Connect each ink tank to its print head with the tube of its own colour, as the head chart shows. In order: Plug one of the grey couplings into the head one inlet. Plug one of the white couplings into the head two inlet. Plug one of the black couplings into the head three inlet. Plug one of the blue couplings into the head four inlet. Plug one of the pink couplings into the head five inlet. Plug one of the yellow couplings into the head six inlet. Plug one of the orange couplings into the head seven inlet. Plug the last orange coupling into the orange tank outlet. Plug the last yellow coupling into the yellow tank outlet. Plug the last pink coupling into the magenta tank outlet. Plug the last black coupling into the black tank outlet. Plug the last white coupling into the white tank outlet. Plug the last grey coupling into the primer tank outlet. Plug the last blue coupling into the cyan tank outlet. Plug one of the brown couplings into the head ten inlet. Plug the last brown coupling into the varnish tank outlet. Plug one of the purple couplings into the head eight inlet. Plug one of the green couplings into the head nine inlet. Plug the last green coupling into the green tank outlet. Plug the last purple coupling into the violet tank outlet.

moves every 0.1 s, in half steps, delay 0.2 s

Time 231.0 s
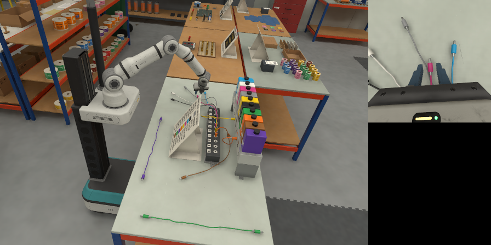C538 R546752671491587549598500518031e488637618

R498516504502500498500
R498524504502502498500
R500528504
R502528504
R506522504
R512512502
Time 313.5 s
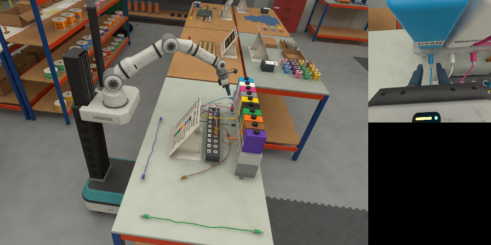C538 R593719626539592496495498400032e485628607

R434462476492490522500
R426470459490498522500
R422474449486502520500
R420476445484504520500
R416476441484504522500
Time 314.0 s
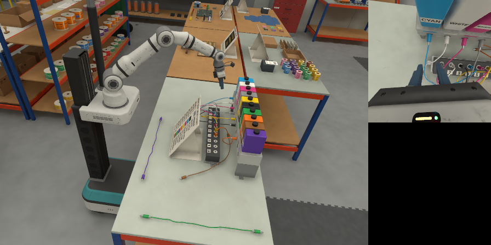C538 R575708622521598494506493400032e477617604

R414474439486502522500
R414474439486498524500
R416476443488496526500
R416478447492494528500
R414478447494490530500
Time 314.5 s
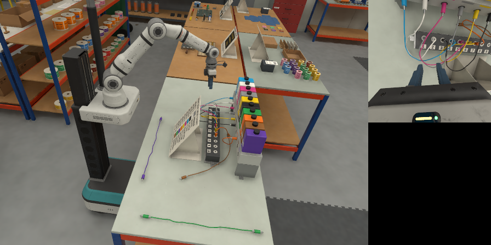C538 R552702606501598482509482402032e467606599

R410474449496488530500
R408472451498488532500
R408472455498490532500
R410472457500490532500
R414472463502490530500
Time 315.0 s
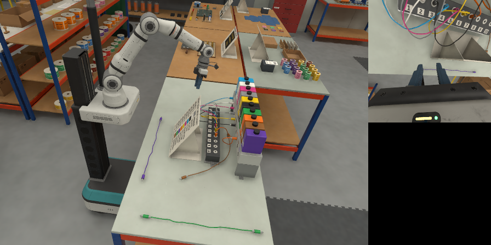C538 R528695594477595478524484404032e457599593

R422474469502492526500
R444482478502494518500
R468490486502496512500
R486496492
hold
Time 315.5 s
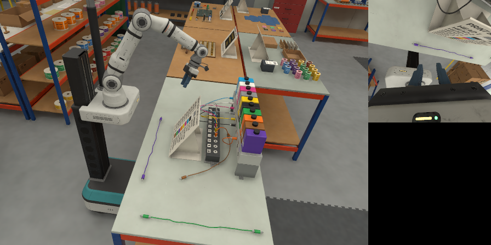C538 R509689586459589478534492406032e450595590

hold
hold
B497500500
B487500500
B475500500
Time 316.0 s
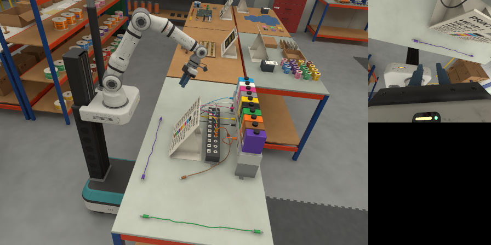C538 R508689585458588478534493406032e450595590

B464500500
B457500500
B455500500
B458500500
B465500499
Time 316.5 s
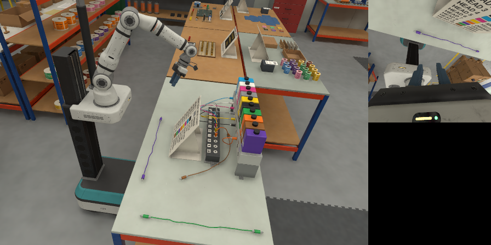C538 R488688588458588478534493406032e431595593

R502500500 B475500499
hold
R504502500500500502500 B497500496
B499500490
B500500481
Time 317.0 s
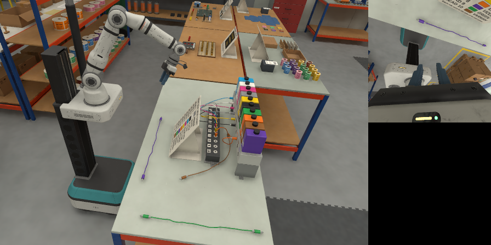C538 R478688589457588478534493406032e420595594

B501500472
R500500498 B501499463
B500499453
R498498498 B500499444
B500498437
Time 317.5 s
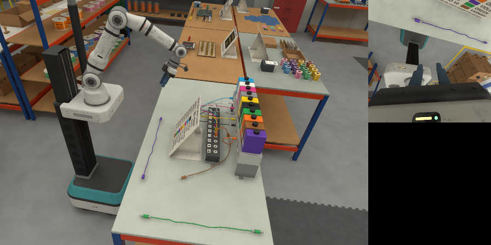C538 R478689581456588481527493404032e421595590

B500497428
B500497418
R500500500 B500496411
R500500498 B500494407
B500493401
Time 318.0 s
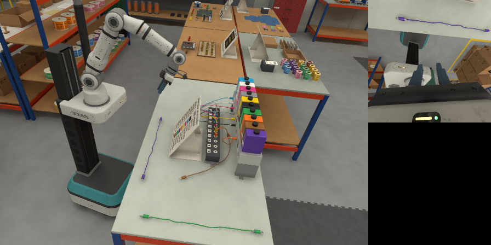C538 R474688560453588490508493401032e419595580

B500492395
B501489391
R500500496500502500500 B501487387
R499500498 B501487382
B502484380
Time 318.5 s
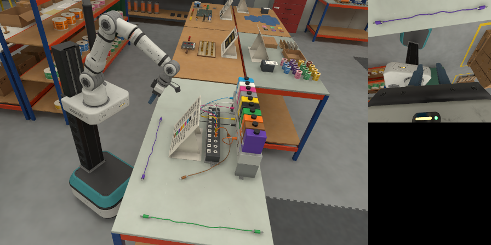C538 R462688531452588503481493402032e415595566

B505480384
R500504490 B503482384
B500483380
B504475395
B505473411
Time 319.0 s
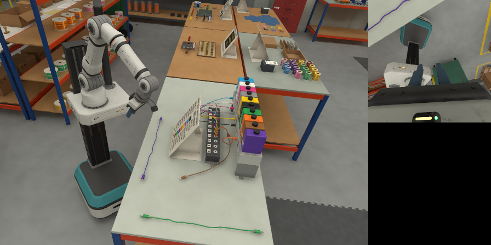C538 R436688502456588520446493416032e404595549

B500477412
B499474411
R501498503 B500468420
B498468416
B496468409
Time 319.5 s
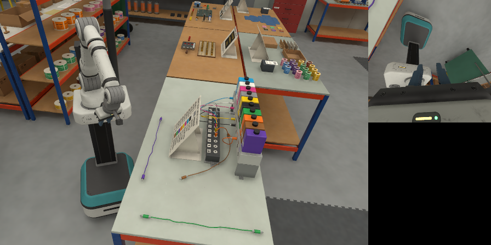C538 R412688484463588530427493432032e395595539

B499463421
B501460439
B499463446
B498461451
B499457468
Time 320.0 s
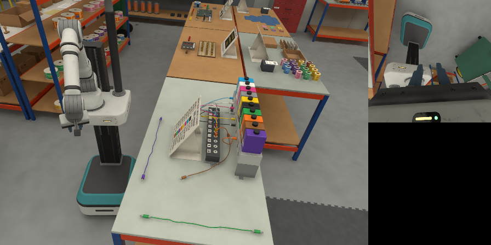C538 R381688473474588541410493457032e379595531

R496502496500498500500 B496457467
B496456466
B497455474
B496454479
B496454484
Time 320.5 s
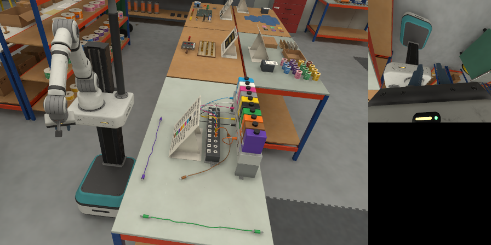C538 R371688471477588542407493464032e375595529

hold
hold
hold
hold
hold
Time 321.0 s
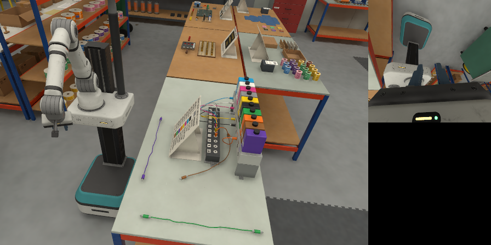C538 R369688471478588543407493465032e374595529

hold
hold
hold
hold
B500500500
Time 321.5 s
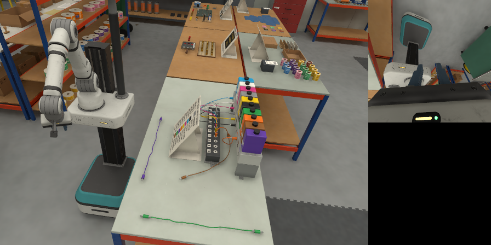C538 R369688471478588543406493466032e374595529

B502500500
B505500500
B509500499
B514500499
B519500499
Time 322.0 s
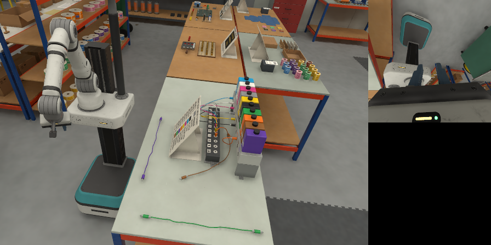C538 R368688470478588543406493466032e373595527

B523500500
B527500500
B531500500
B535500500
B538500499
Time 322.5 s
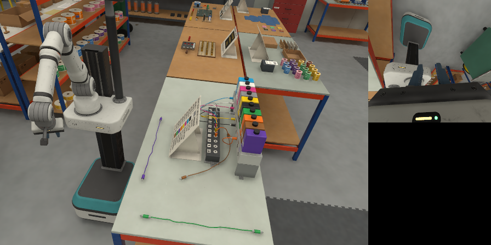C538 R365688457479588543406493468032e371595514

B541500498
B544499497
B546499496
B548499496
B549499496
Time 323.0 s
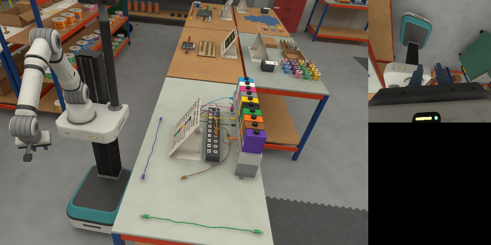C538 R359688434479588543405493469032e366595492

B550499497
B551499497
B551499497
B550499497
B550499497
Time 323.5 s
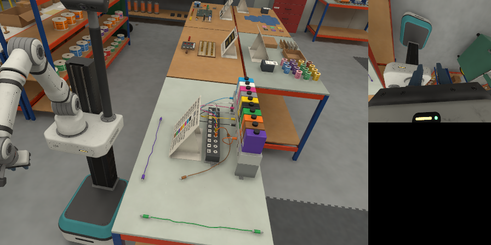C538 R352688407481588544404493472032e360595465

B549498497
B547498498
B545498499
B543498500
B540498500
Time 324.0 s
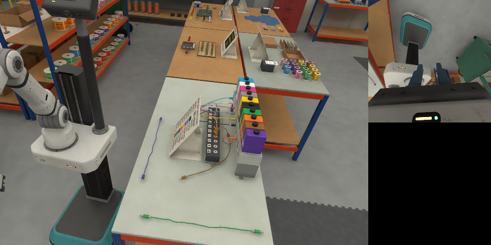C538 R344688382482588544404493474032e354595439

B537498501
B533497502
B529497503
B526497506
B522497507
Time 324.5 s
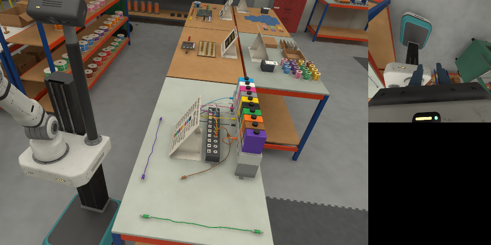C538 R337688364483588545403493477032e348595421

B517497506
B512497506
B508497506
hold
B501497509
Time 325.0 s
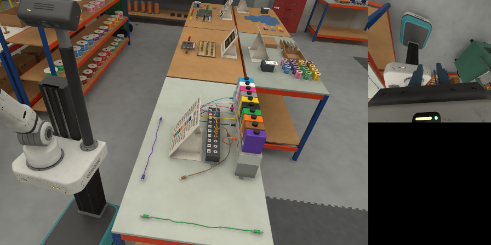C538 R335688356483588545403493477032e347595413

B501497513
B500497520
B500498528
B500498536
R502500500 B500499544
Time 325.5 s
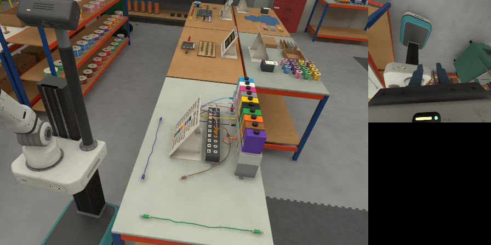C538 R339688355481588544404493473032e348595412

B501499553
B502500562
B501500570
R500498502 B501501578
B502503586
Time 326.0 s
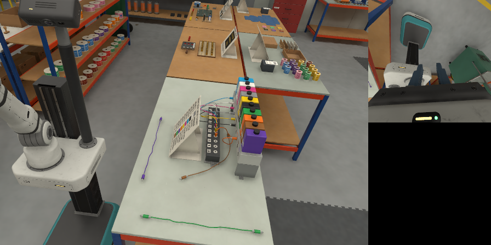C538 R352688355476588542408493462032e354595413

B502504592
B501505599
R500500502 B502507602
B502510604
R505502497 B501509607
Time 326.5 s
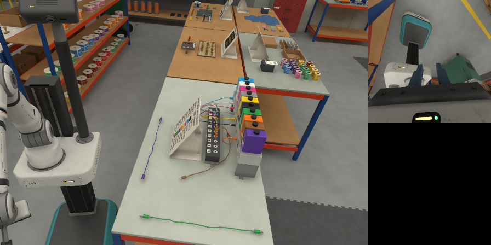C538 R381688360466588534421493440032e368595416

B501511612
B504516605
B504518601
B502514601
B504518604
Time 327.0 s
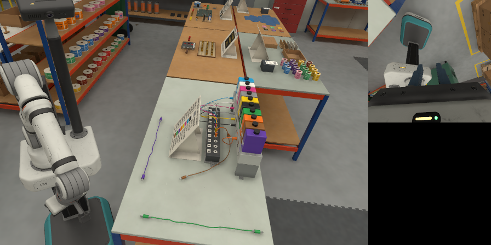C538 R416689374456587522444493417032e384595424

B507524591
B504521587
B502519589
B504524587
B504528578
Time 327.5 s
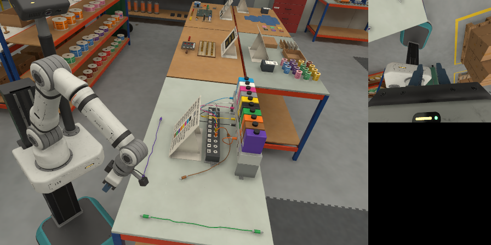C538 R441688401452588505477493403032e397595437

B501524576
B501525581
B506532566
B502530560
B500527555
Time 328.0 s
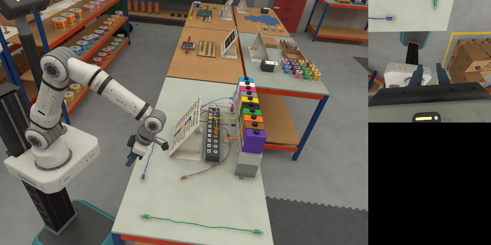C538 R460688431453588491506493400032e406594452

B499530555
R500500502 B499534550
B497533552
B497533554
B500538535
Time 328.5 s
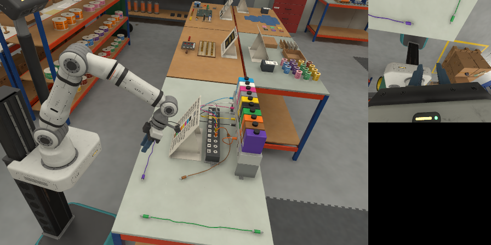C538 R467689451455587482525493403032e409595461

B499539523
B497538514
B496538512
B496538514
hold
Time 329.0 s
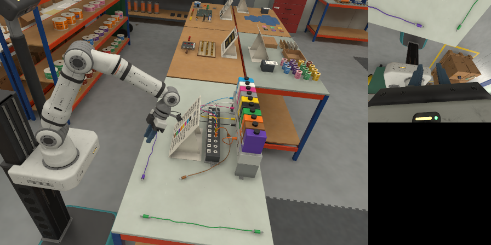C538 R468688460457588478533493406032e410595466

hold
R498498496
hold
hold
hold
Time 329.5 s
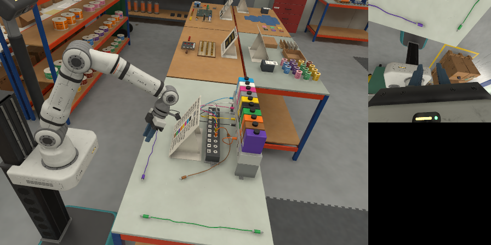C538 R468688462457588478535493406032e410595466

hold
hold
hold
B500500500
B503500500
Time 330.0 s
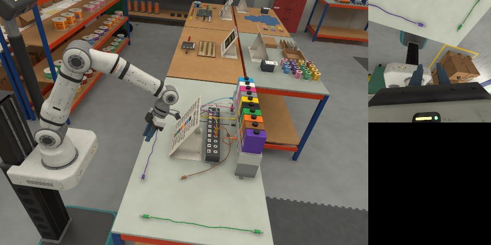C538 R468688462458588478535493407032e410595466

B512500502
B522500504
B531499501
B536499502
B537499504
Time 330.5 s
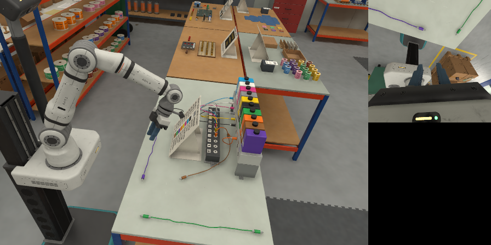C538 R474688464458588477536493407032e415595467

B534499505
B527499505
B518500504
hold
hold
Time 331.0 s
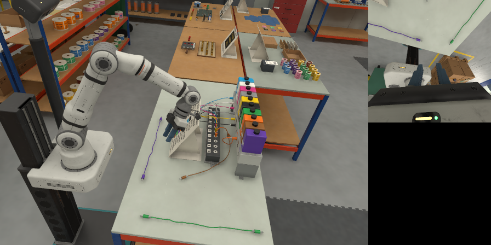C538 R492688463458588476538493408032e434595466

hold
hold
R510506500500500504500 B500500500
R518512501498500508500
R534528501496502514500
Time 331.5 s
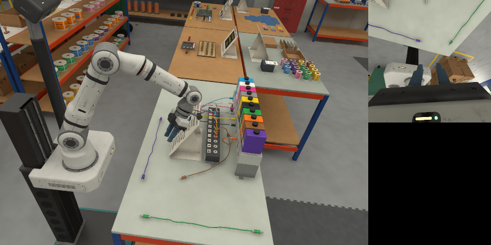C538 R493689463457587476538493408032e436595466

R548542501495502520500
R556556502493502524500
R556566502493502526500
R550572502493502528500
R544576501493502528500
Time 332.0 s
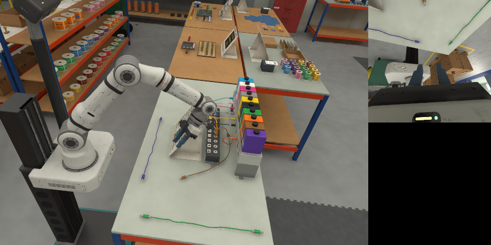C538 R504699463443578473537495407032e453607468

R538582501493502526500
R530588501493504524500
R520590503495502518500
R512592504498500512500
R506592508
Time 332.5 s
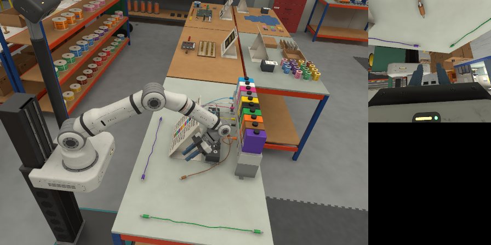C538 R515723463424559471535499406032e479642470

R504592508
R502586508500500500500
R498578508
R498558506
R496534504
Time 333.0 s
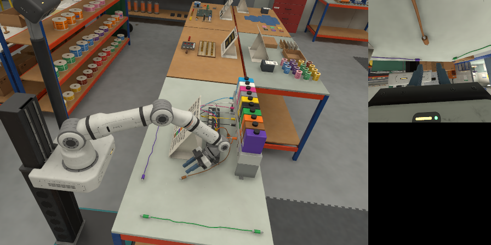C538 R516745465423556471535500406032e485658472

R498514502
hold
hold
hold
R500504500
R500510500500498500500
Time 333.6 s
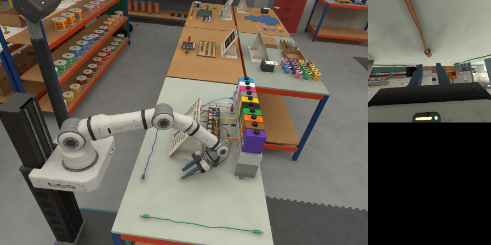C538 R515752466423557471535500406032e486664473

R498518500500494500500
R498524502500492498500
R498526500500494498500
R498526500500496500500
R500522500
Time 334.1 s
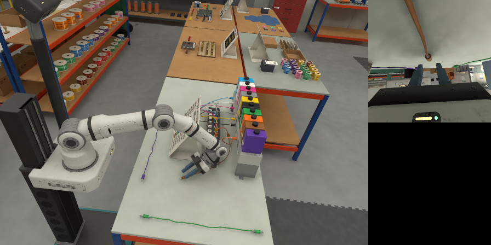C538 R515756466425557468539500408032e486667474

R500514500
R500506500
hold
hold
R500500500500500500469
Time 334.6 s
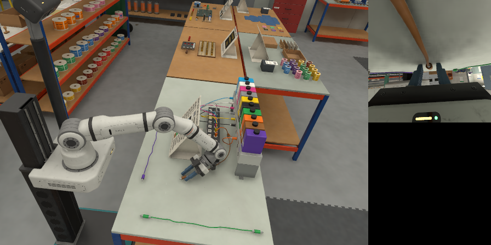C538 R515760466425557467540500408032e487670474

hold
hold
hold
hold
hold
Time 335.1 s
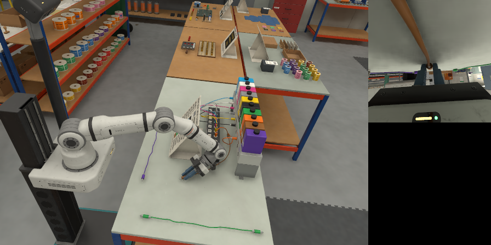C538 R515760466425557467540500408014e487670474

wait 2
R500494496502498498500
R500486492502498496500
R500476484502496494500
R503468476504494492500
R505462470506490490500
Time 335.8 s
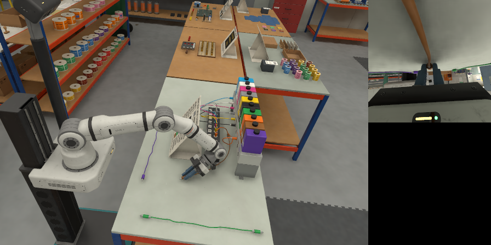C538 R515759465426559467541500409014e486665474

R509458466508488488500
R515462462508484488500
R519466459510482488500
R523470457510480490500
R525472455510480490500
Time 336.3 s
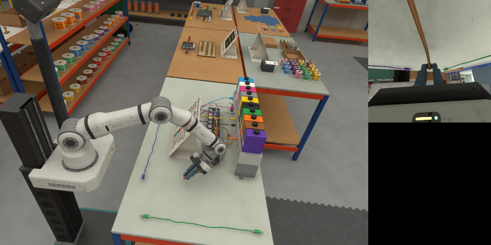C538 R518749456436568463551502414014e482649469

R525472455508480490500
R523468453508478490500
R523466453508476490500
R521466455508476490500
R521464457506478492500
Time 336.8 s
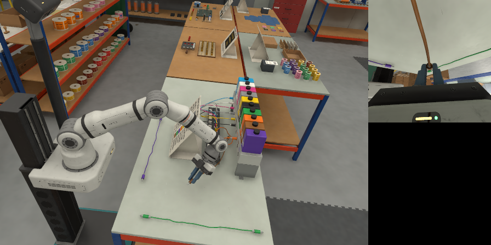C538 R524742445449576459566504425014e479641464

R521462457504476492500
R519464457504476492500
R517464457504478492500
R515464456506480494500
R515464456506482496500
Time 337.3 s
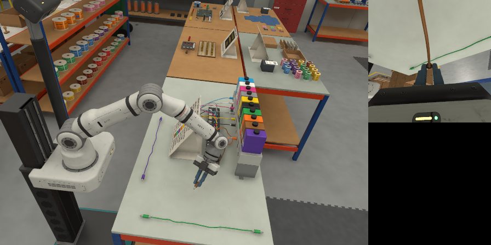C538 R530731431467582454582502443014e473629458

R513464456508488496500
R511464456510492498500
R511464456512494498500
R511466458512496498500
R509466458510494498500
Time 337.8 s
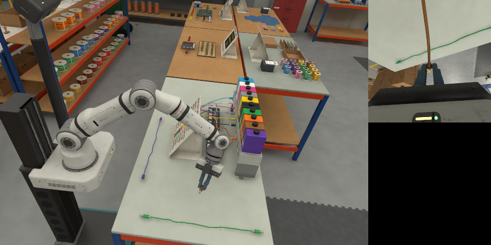C538 R534722419475587457589503454014e468623451

R509466458510494498500
R507464456510494496500
R507464456512494496500
R505464456510494496500
R503464456508494496500
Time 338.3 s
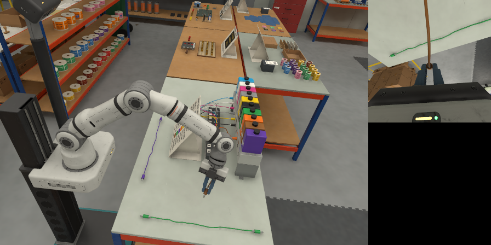C538 R536712408479591465591505459014e465620444

R503462458508494494500
R501462458508492494500
R501462458508492494500
R501462456508492494500
R499462456506492494500
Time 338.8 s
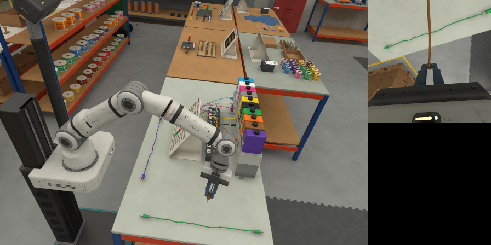C538 R537703396485595472594504466014e461617437

R497462458506492494500
R497464462506494494500
R497468466504494494500
R497478474502494496500
R498484484
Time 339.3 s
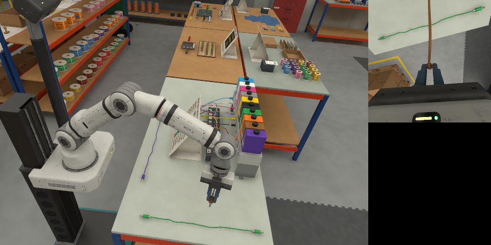C538 R537693385492597477596501472014e456615432

hold
hold
hold
hold
R496504508504500498500
